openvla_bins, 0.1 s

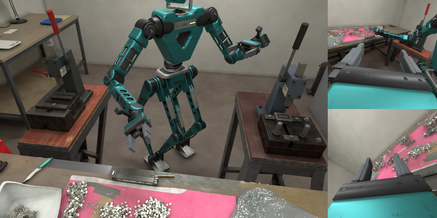R -83 115 825, 16 49 -86, -78 59 19, 58. L 366 -280 1185, -78 41 -47, -62 -41 67, 94. Camera 1464, 1 -82 -57

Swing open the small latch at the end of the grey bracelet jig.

129 133 129 133 141 130 157 128 128 128 128 128 128 255
